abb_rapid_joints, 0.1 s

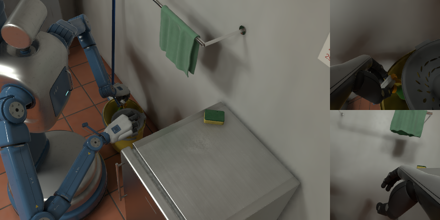R joints 34 44 -78 133 -20 -28 86, 461 113 696, 17 73 -67, 65 43 63, 52, tips 21 30 177, 34 103 178, 9 103 178, -14 57 94, -30 55 84. L joints -27 63 -36 111 -7 -80 118, 256 582 307, -17 18 -97, -52 -85 -7, 18, tips 22 -46 177, 33 -85 178, 8 -85 177, -14 -61 79, -31 -60 72. Torso joints 163. Camera 846 -1044 2176, -11 65 -75, 98 22 4
T_ROB_R: MoveAbsJ [33.6,44.4,-78.0,133.4,-20.2,-27.8,86.4], vmax, fine, tool0;
T_ROB_R: g_MoveTo 51.7;
T_ROB_R: Set_thumb [21.2,29.8,176.6];
T_ROB_R: Set_index [33.8,102.8,178.0];
T_ROB_R: Set_middle [8.9,102.9,177.8];
T_ROB_R: Set_ring [-13.9,57.0,94.0];
T_ROB_R: Set_little [-30.4,55.5,84.4];
T_ROB_L: MoveAbsJ [-27.1,62.7,-36.1,110.9,-7.4,-79.6,117.6], vmax, fine, tool0;
T_ROB_L: g_MoveTo 18.0;
T_ROB_L: Set_thumb [22.2,-45.9,176.8];
T_ROB_L: Set_index [33.3,-85.2,178.2];
T_ROB_L: Set_middle [8.4,-85.3,177.3];
T_ROB_L: Set_ring [-14.2,-60.9,79.1];
T_ROB_L: Set_little [-31.4,-59.9,71.8];
Set_torso [162.9];

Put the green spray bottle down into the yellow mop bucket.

T_ROB_R: MoveAbsJ [33.2,44.3,-77.9,133.2,-20.5,-27.5,86.5], vmax, fine, tool0;
T_ROB_R: g_MoveTo 52.1;
T_ROB_R: Set_thumb [21.4,30.3,177.0];
T_ROB_R: Set_index [33.5,103.1,178.7];
T_ROB_R: Set_middle [8.9,103.6,178.3];
T_ROB_R: Set_ring [-13.9,57.4,93.4];
T_ROB_R: Set_little [-29.5,55.6,83.8];
T_ROB_L: MoveAbsJ [-25.2,60.0,-38.1,106.5,-9.4,-77.4,118.0], vmax, fine, tool0;
T_ROB_L: g_MoveTo 3.0;
T_ROB_L: Set_thumb [26.7,-74.0,166.7];
T_ROB_L: Set_index [30.3,-67.9,172.0];
T_ROB_L: Set_middle [7.8,-74.3,172.3];
T_ROB_L: Set_ring [-14.3,-61.2,78.7];
T_ROB_L: Set_little [-30.9,-59.9,71.8];
Set_torso [164.8];
